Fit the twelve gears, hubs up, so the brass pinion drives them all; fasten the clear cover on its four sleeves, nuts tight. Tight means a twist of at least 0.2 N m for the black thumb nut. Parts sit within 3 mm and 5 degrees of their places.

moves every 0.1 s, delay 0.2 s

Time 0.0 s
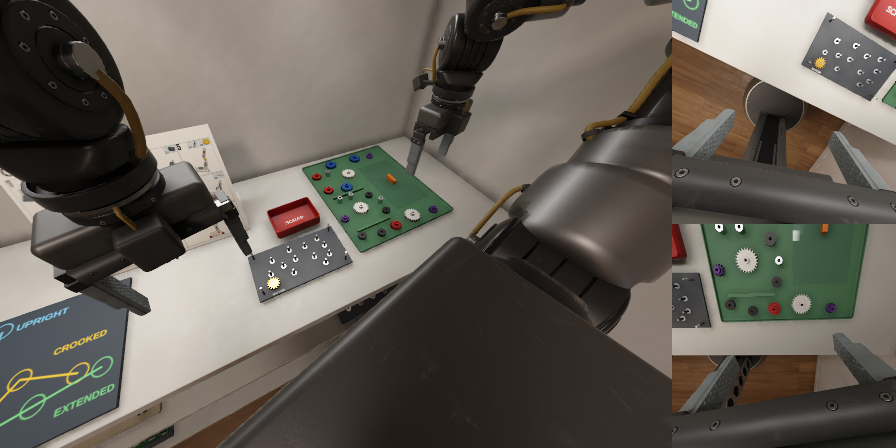C550 R551576361500600500577500564110e602494327 L457562282500600500577500564110e409477240 E461550

hold
R500498500 L500499500
R500495500e500495500 L500495500e500495500
R500490500e500490500 L500490500e500490500
R500485499e500484501 L500485499e500484500
R500480499e500480500 L500480499e500480500
R500475500e500477499 L500475499e500477499
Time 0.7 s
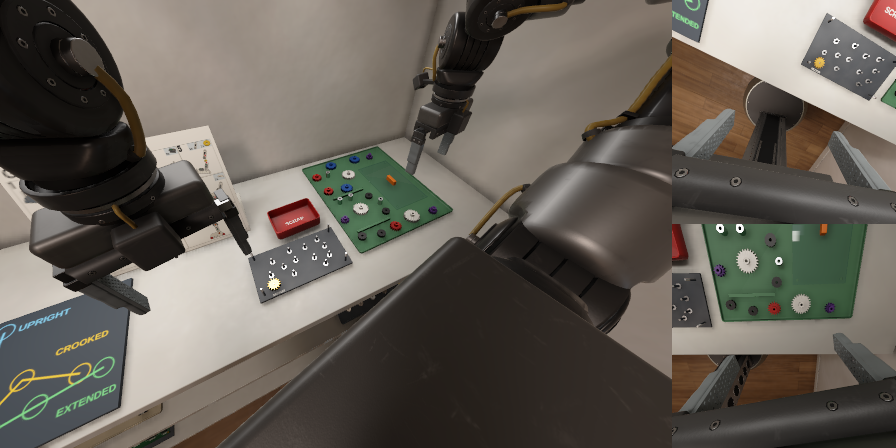C550 R551575361500600500577500564110e601494327 L457562282500600500577500564110e409477240 E461550

R500472500e499475498 L500472500e501476497
R500474500e499476498 L500474500e501476498
R500477499e500478500 L500477500e500478500
R500479500e500478501 L500479500e500478501
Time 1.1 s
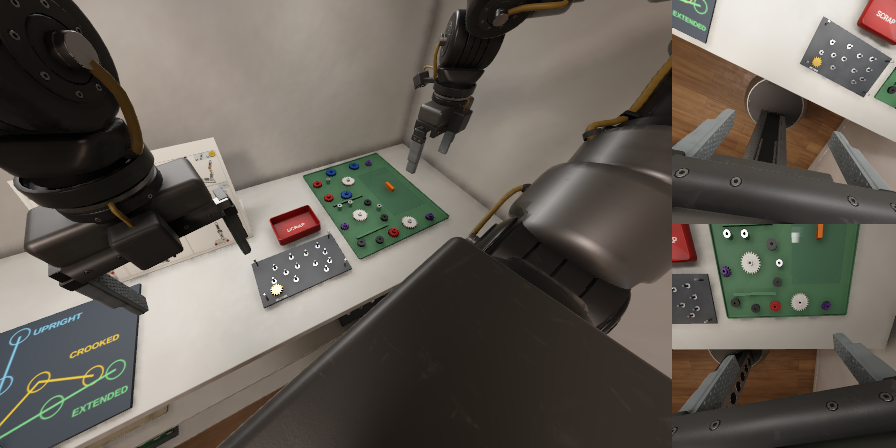C550 R551575361500600500577500564110e601492326 L457561282500600500577500564110e409475239 E461550

R500478500e500478500 L500478500e500478500
R500478500e500478500 L499478500e500478499
R500478499e500478500 L499478500e500479500
R500477499e500477500 L500478499e500478500
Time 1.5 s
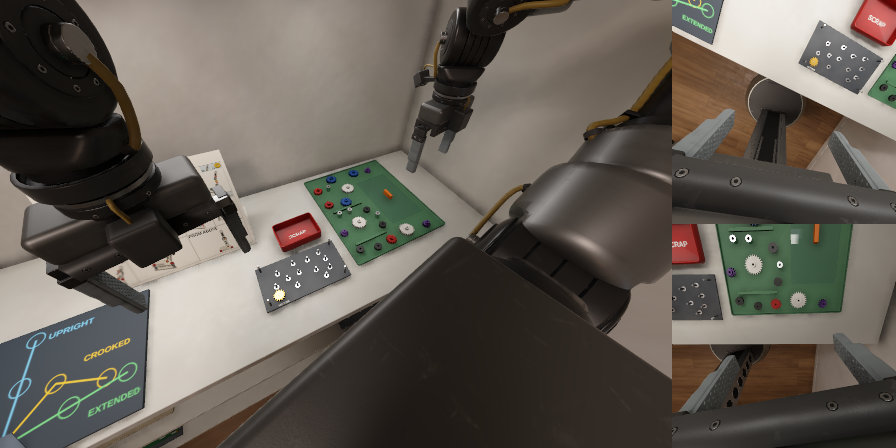C550 R551574361500600500577500564110e601493326 L457561282500600500577500564110e409476239 E461550

R500479500e500478501 L500479499e500478501
R500478500e500478501 L500478500e500478500
R500477500e500478500 L500477500e500478500
R499478500e500478500 L500478500e500478500
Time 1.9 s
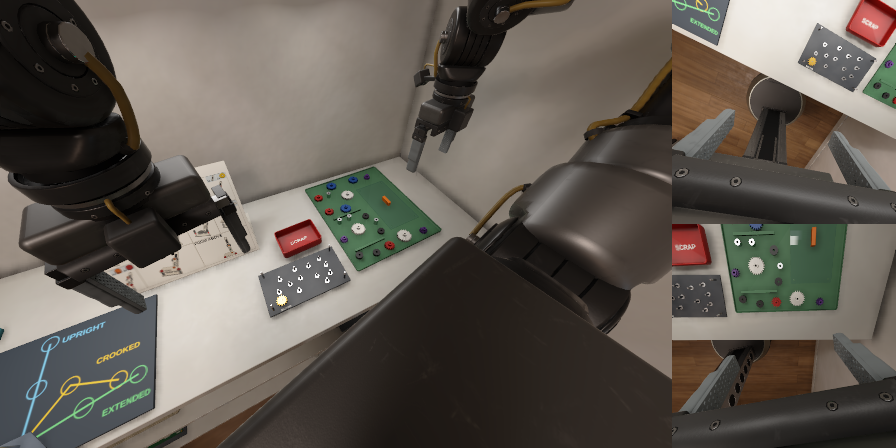C550 R551574361500600500577500564110e601492326 L457560282500600500577500564110e409475239 E461550

R500478500e500477500 L500478500e500478500
R500478499e500478500 L500478500e500478500
R500478500e500478500 L500478500e500478500
R500479500e500478501 L500478500e500478500
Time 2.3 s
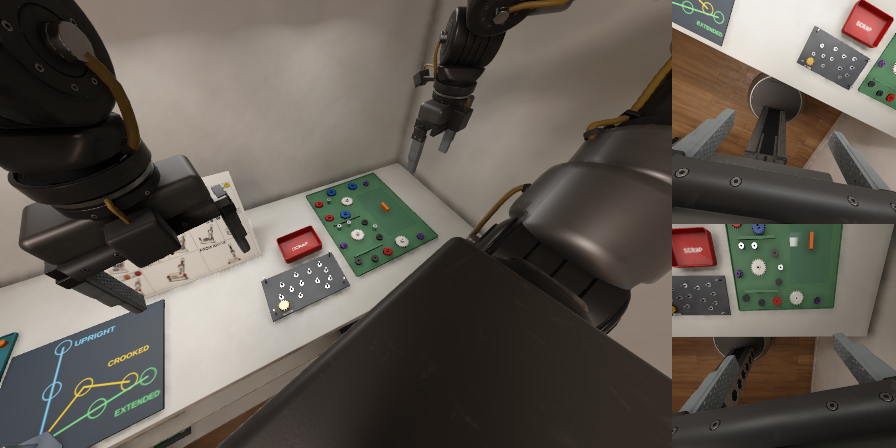C550 R551574361500600500577500564110e601493326 L457560282500600500577500564110e409476239 E461550

R500478500e500478501 L500478500e500478500
R500478499e500478500 L500479499e500478500
R500478499e500478500 L500479499e500479500
R500478500e500478500 L500478499e500478500
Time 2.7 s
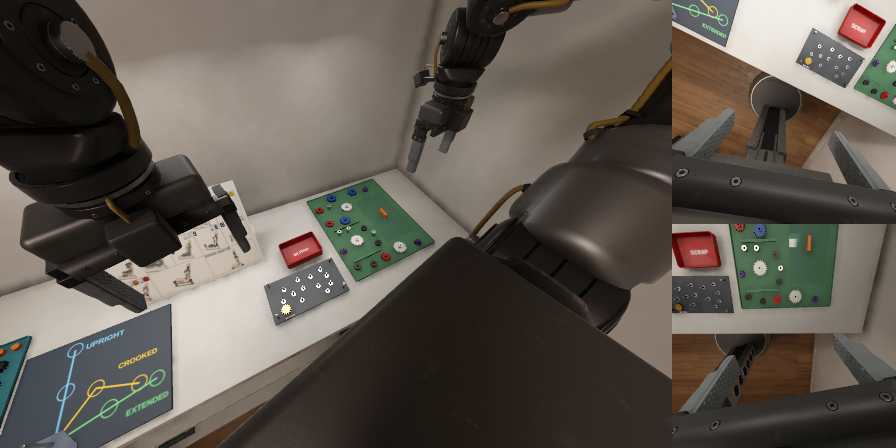C550 R551574361500600500577500564110e601493326 L457560282500600500577500564110e409476239 E461550

R499479500e500479501 L500479500e499479501
R499482500e501481502 L499482500e499480502
R500487500e501484503 L499487500e499484503
R500492500e501490502 L500492500e499490502
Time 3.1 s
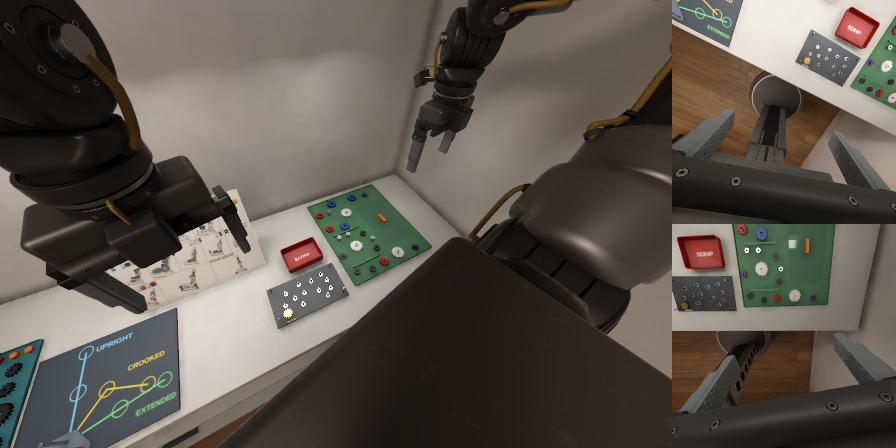C550 R551574361500600500577500564110e601493326 L457561282500600500577500564110e409476239 E461550

hold
hold
hold
hold
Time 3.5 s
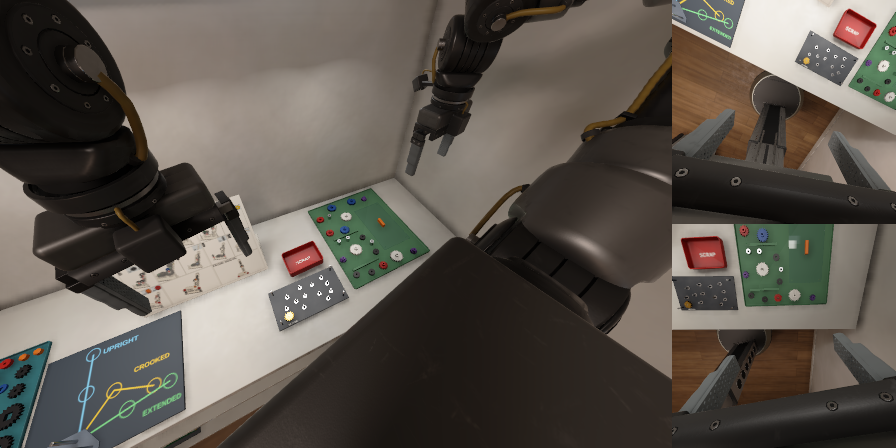C550 R551576361500600500577500564110e602494327 L457562282500600500577500564110e409477240 E461550

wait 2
B500500505
B500500515
B500500529
L498500499 B500500542
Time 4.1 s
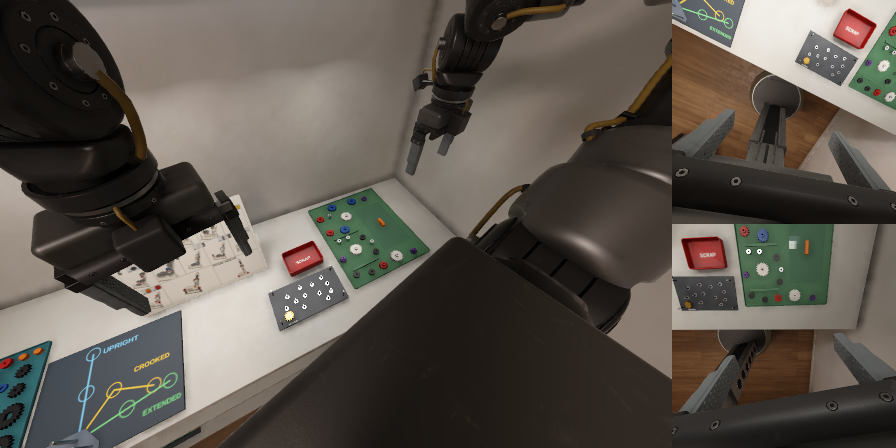C550 R551576361500600500577500564110e601494327 L457562282500600500577500564110e409477240 E461550

R496499500 B500500552
L497500499 B500500562
B500500569
B500500572
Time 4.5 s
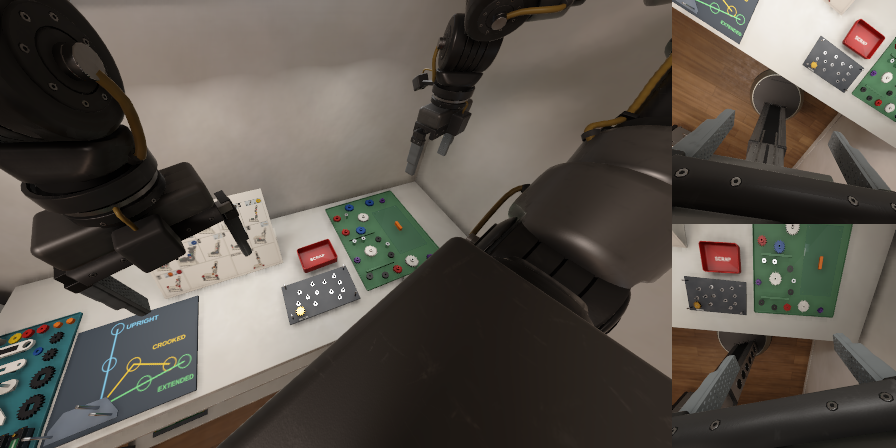C550 R551576361500600500577500564110e598494329 L457562282500600500577500564110e408477238 E461550

R500500499 B500500575
B500500576
B500500574
L499500499 B500500569
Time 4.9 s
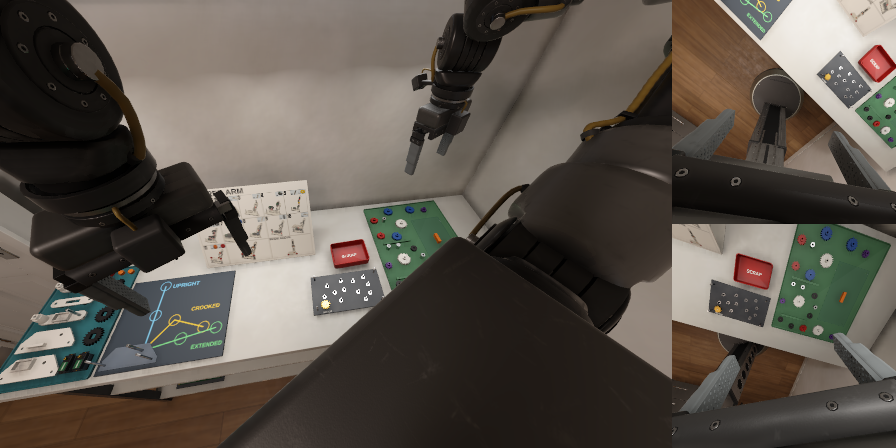C550 R550576362500600500577500564110e601494327 L457562282500600500577500564110e409477240 E461550

B500500562
B500500554
B500500544
R502500499 B500500531
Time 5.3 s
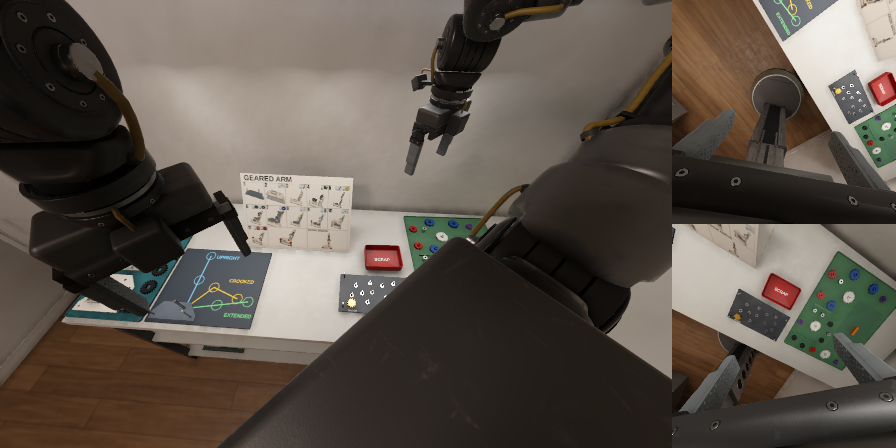C550 R550576362500600500577500564110e599494329 L457562282500600500577500564110e408477238 E461550

L502499500 B500500519
R502500500 B499500508
R502500500 L502500501 B497500506
B492500512
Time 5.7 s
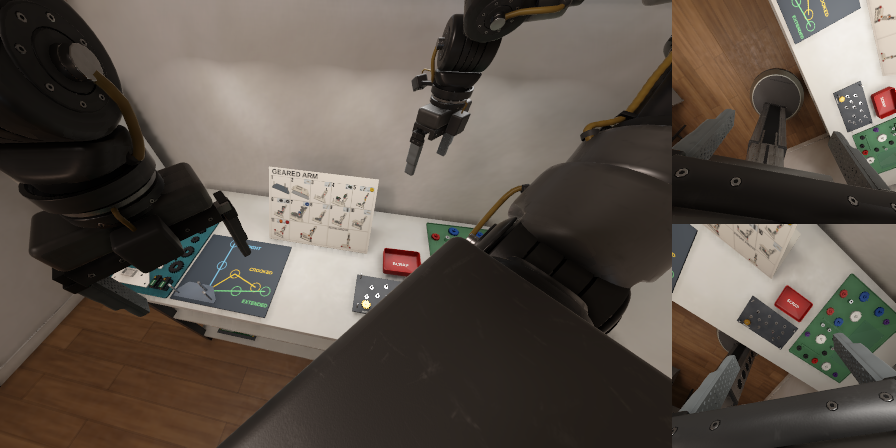C550 R550576361500600500577500564110e602494327 L457562282500600500577500564110e409477240 E461550

B487500521
B482500530
B477499538
R499498498 L499499497 B472499547
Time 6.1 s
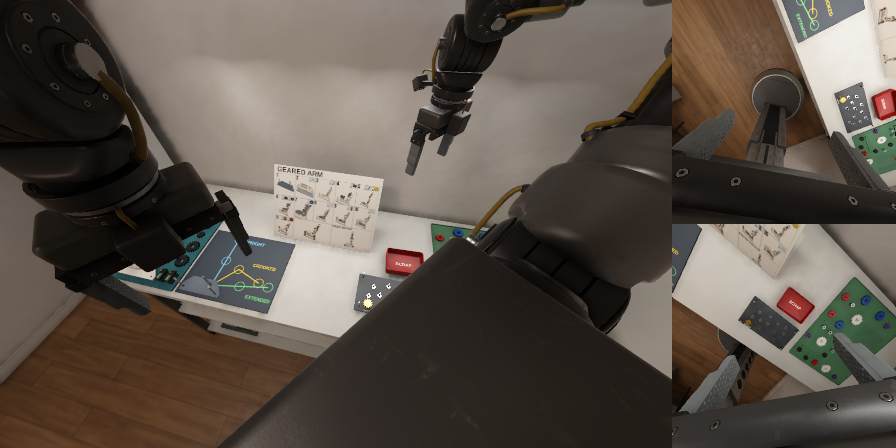C550 R551576361500600500577500564110e601494326 L457562282500600500577500564110e409477239 E461550

B468499552
B464498558
R501500499 B461498565
B457497570
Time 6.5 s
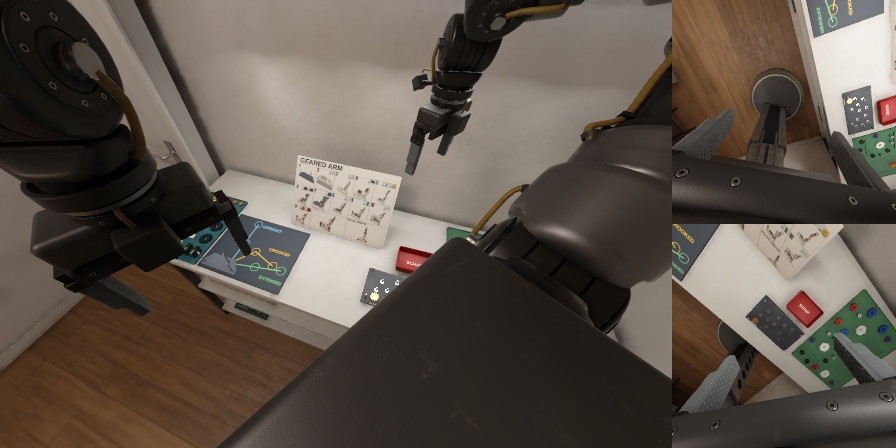C550 R551576361500600500577500564110e602494327 L457562282500600500577500564110e409477240 E461550

B455497573
R500499499 L500500498 B453497577
B451496579
B451496580
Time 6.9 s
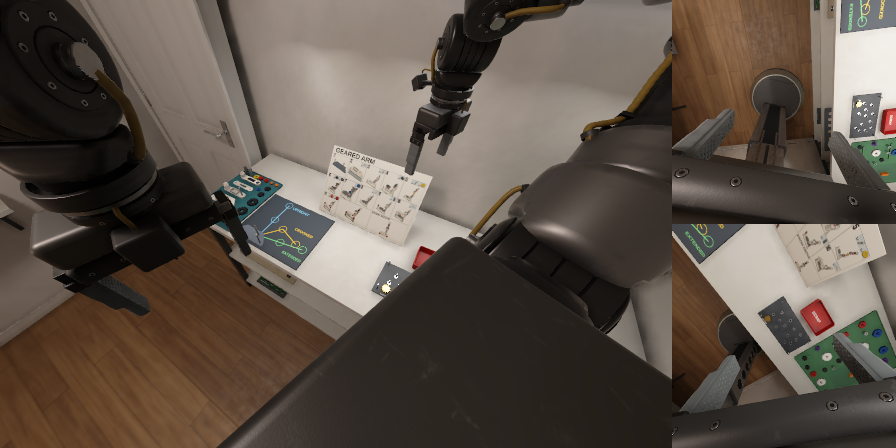C550 R550576361500600500577500564110e601494327 L457562282500600500577500564110e409477240 E461550

B449496582
B450496580
B450496580
B452496578
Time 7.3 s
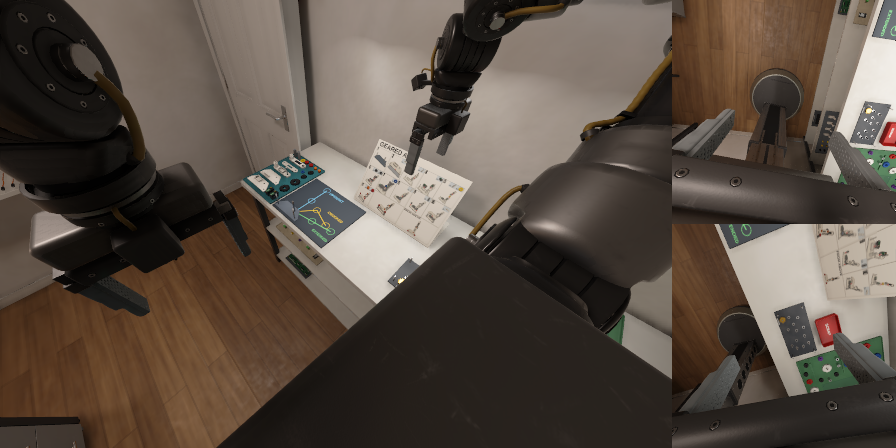C550 R550576362500600500577500564110e601494328 L456562282500600500577500564110e409477240 E461550

B453496575
B455497573
B457497568
B461497563
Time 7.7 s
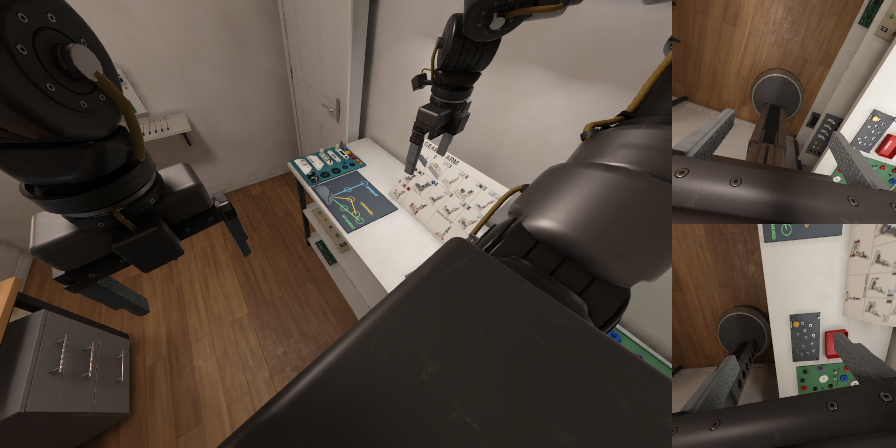C550 R550576362500600500577500564110e601494328 L456562282500600500577500564110e409477240 E461550

B464498559
B469498550
L500500502 B472498545
R500501501 B477499538
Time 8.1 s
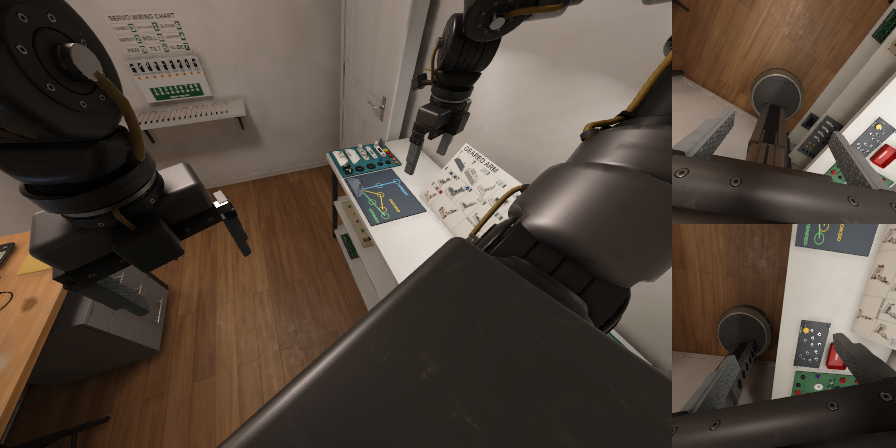C549 R550576362500600500577500564110e601494328 L456562282500600500577500564110e408477241 E461550

B482499528
R501501501 B486499521
B492499514
R501500501 L500500502
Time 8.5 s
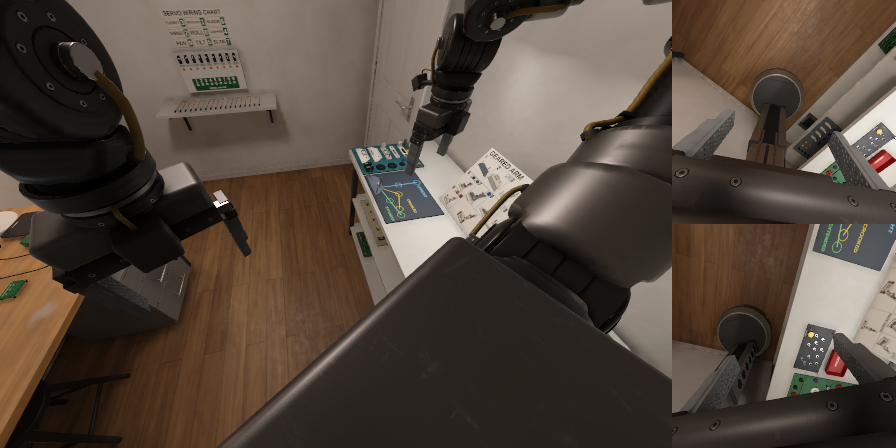C550 R550576361500600500577500564110e601494328 L457562282500600500577500564110e408477240 E461550

B500499496
B500499483
B500499470
R503500499 L503500499 B500499457
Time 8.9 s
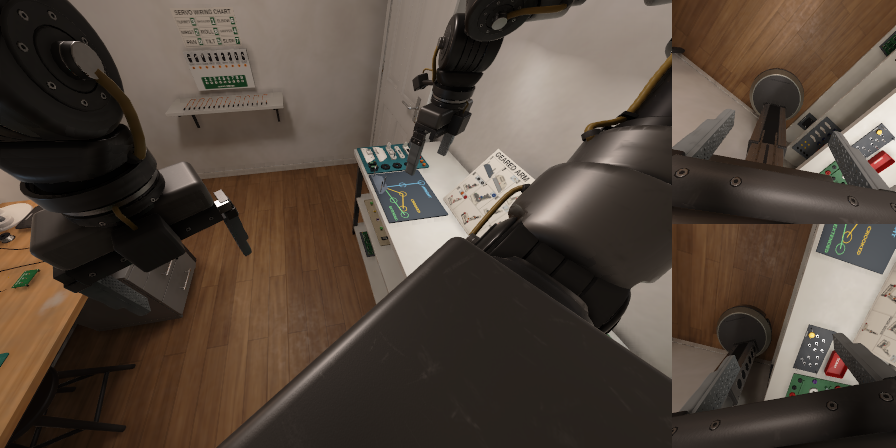C550 R551576361500600500577500564110e602494327 L457562282500600500577500564110e409477240 E461550

B500499446
R503500499 B500499436
B500499430
L500500501 B500499427
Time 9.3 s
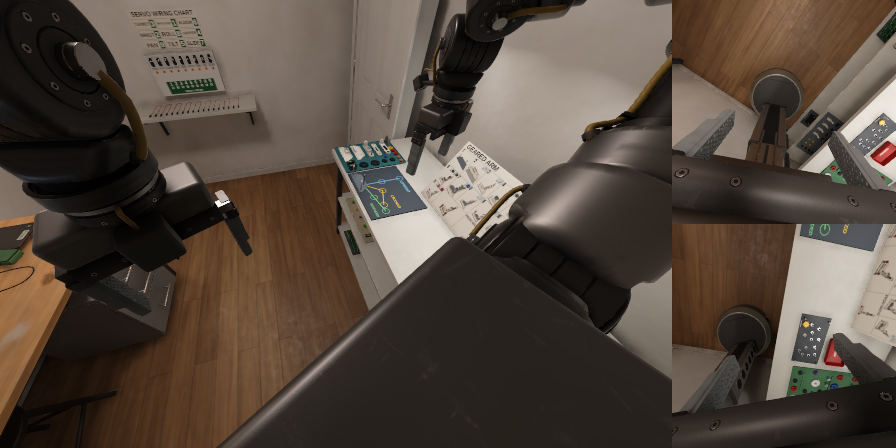C550 R551576361500600500577500564110e602494327 L457562282500600500577500564110e409477240 E461550

B500499425
R500499499 B499499427
B499499430
B499499435
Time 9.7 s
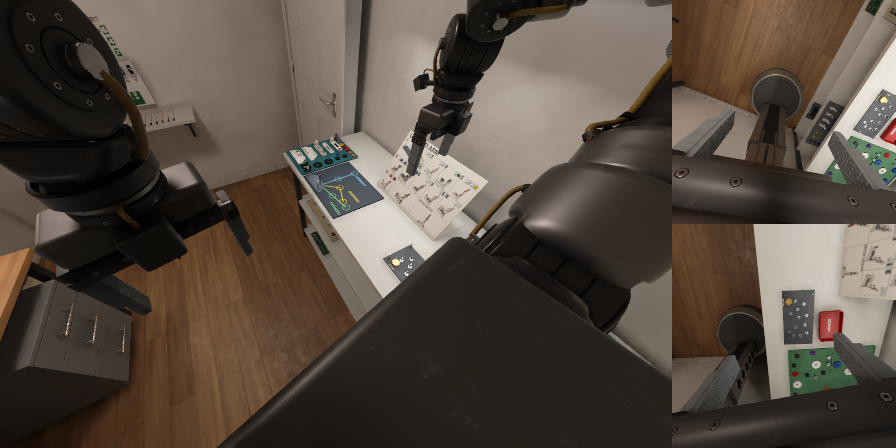C550 R551576361500600500577500564110e602494327 L457562282500600500577500564110e409477240 E461550

B499499443
B499499453
B500499463
R497500500 L498500499 B500499477
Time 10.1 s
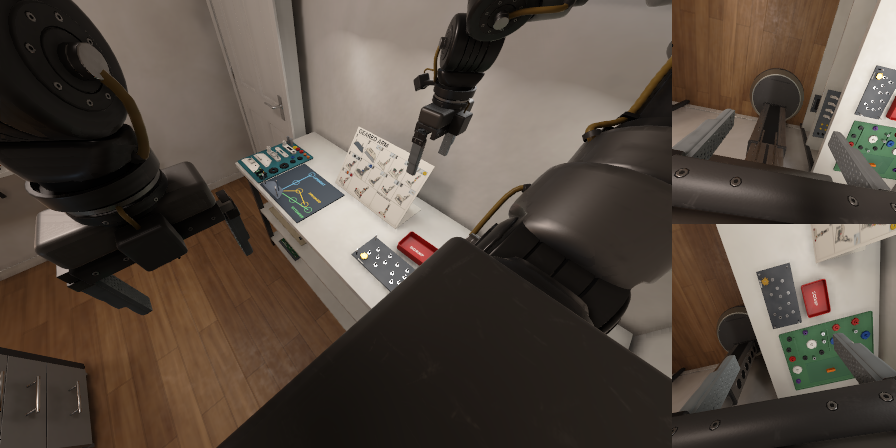C550 R551576361500600500577500564110e604494325 L457562282500600500577500564110e409477242 E461550

hold
R497500500 L498500499
hold
hold
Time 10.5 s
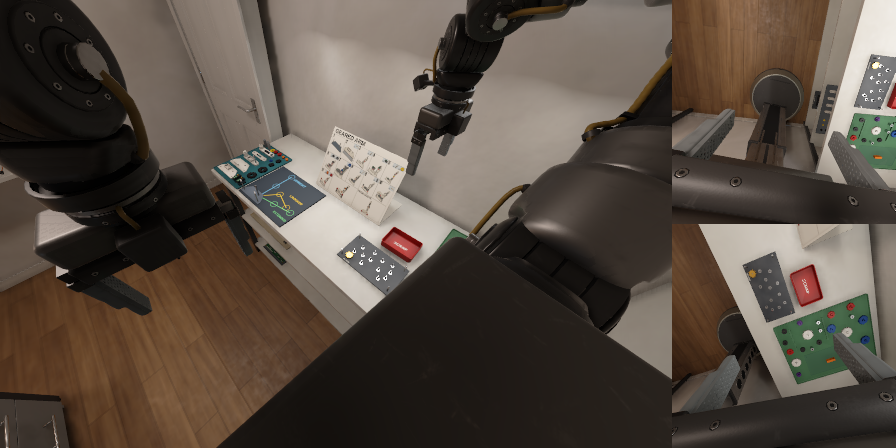C550 R551576361500600500577500564110e601494327 L457562282500600500577500564110e409477240 E461550

hold
hold
hold
hold
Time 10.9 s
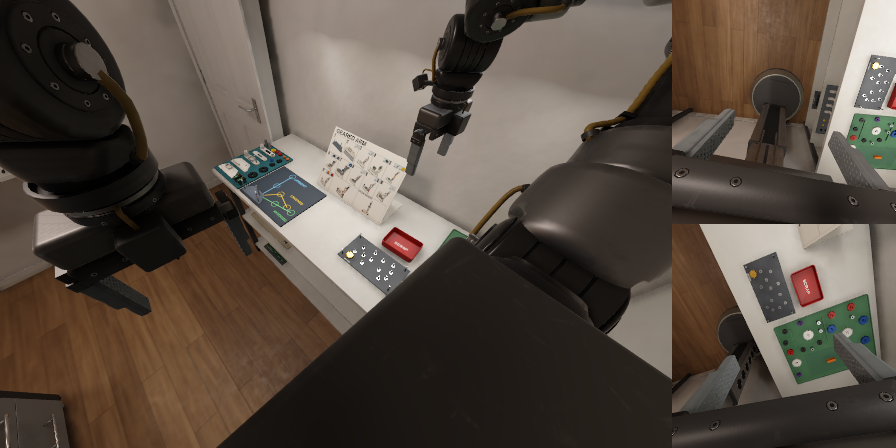C550 R551576361500600500577500564110e602494327 L457562282500600500577500564110e409477240 E461550

hold
B500500500 E501499
E515486
E539463
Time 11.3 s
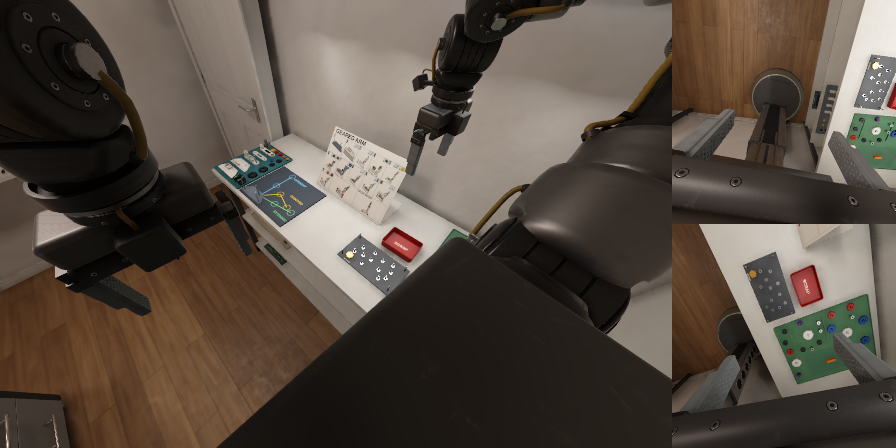C550 R551576361500600500577500564110e601494327 L457562282500600500577500564110e409477240 E461550

E560444
E563441
E545458
hold
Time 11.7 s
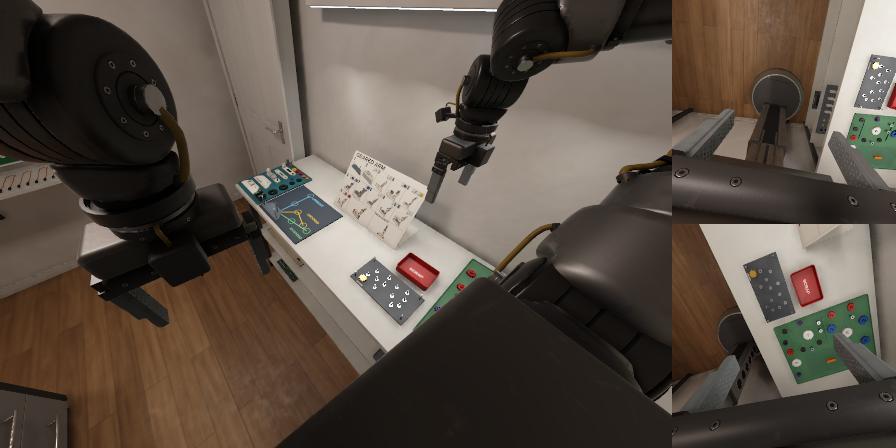C543 R567578352500600500585500553110e613496312 L464565285500600500585500553110e411480250 E468543

hold
hold
hold
hold
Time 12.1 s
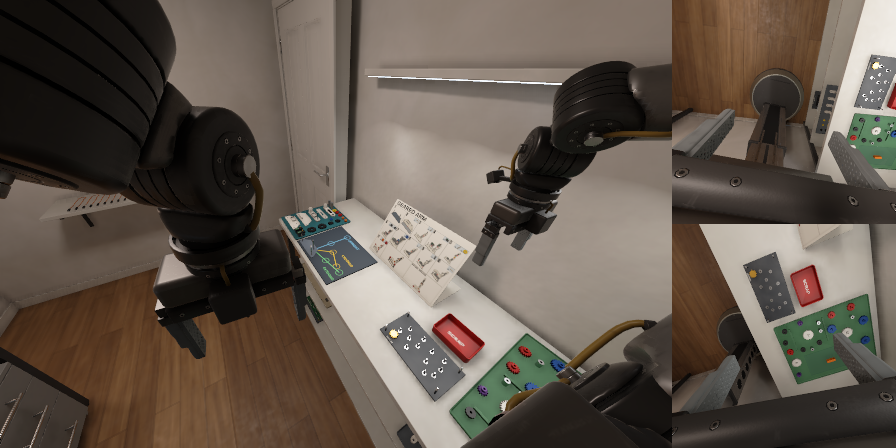C535 R585581339500600500592500539110e625500291 L473568289500600500592500539110e415483262 E477535

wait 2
R499500501
R498501503501500501500
R495503507503500502500
R493505511505500503500
R490507514506500504500e509515507
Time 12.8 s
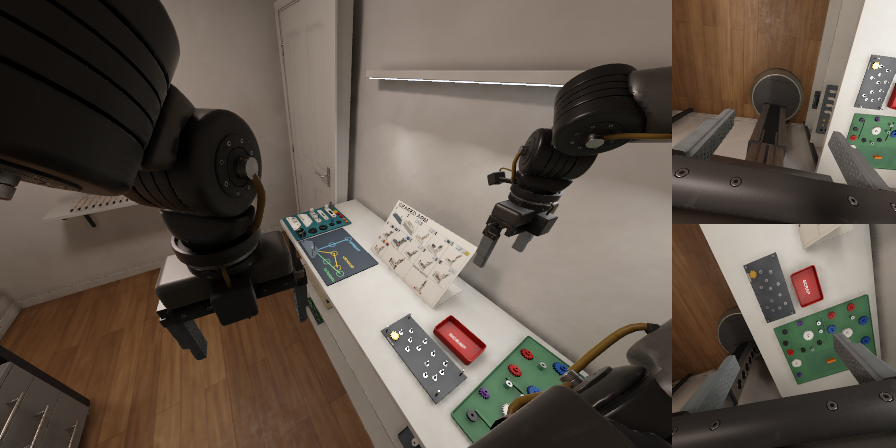C534 R585582339500600500592500539110e625500291 L473568289500600500592500539110e415483262 E477534

R488508518507500506500e511520508
R485509521509500507500e512524509
R482509524510501509500e513527509
R478508526511501511500e514531510
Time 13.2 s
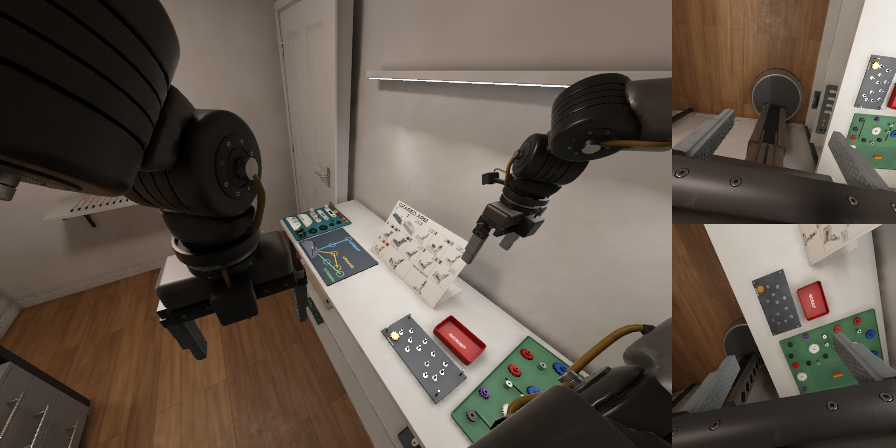C534 R582584343495600507592502539110e628505294 L473568289500600500592500539110e415483263 E477534

R476507527512501512500e515535510
R474505527513501514500e515540509
R472503527514501515500e516544507
R470501526514500517500e515549506
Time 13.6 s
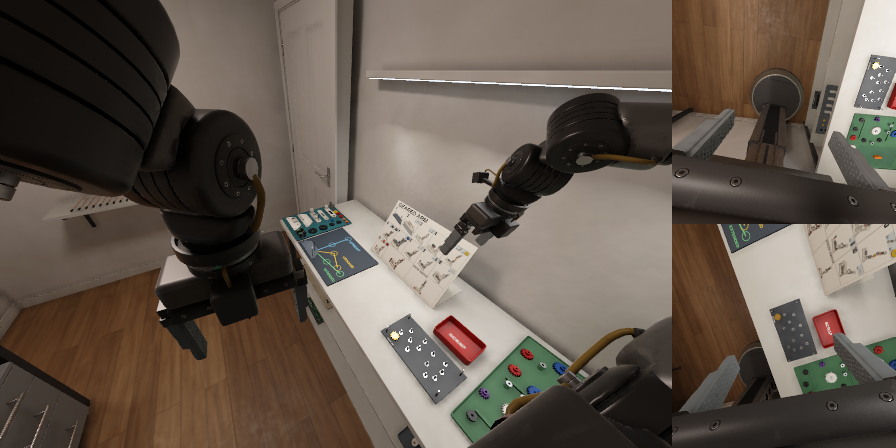C534 R573588355480595523592510539110e633517298 L473568289500600500592500539110e415483262 E477534

R470499524514499518500e514554505
R470496521515498519500
R470493519516497519500
R471490516517497519500
